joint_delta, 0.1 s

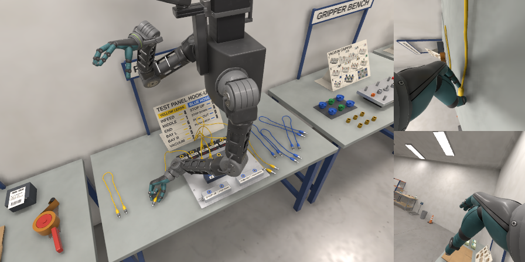R joints 59 12 -35 133 27 -82 47, 440 58 736, 47 60 -65, 63 28 72, 96, tips 15 -12 123, 21 106 124, 4 106 125, -13 107 122. L joints 1 8 -46 69 -67 -52 35, 458 137 11, 42 69 -58, -85 52 0, 14, tips 15 -26 124, 15 -67 125, 6 -44 74, -10 -40 66. Torso joints 567. Base. Camera 331 868 1109, -14 -72 -68, -96 27 -9

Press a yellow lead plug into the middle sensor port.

L500501500500501501500499t501498500i500501500m500500500r500500500
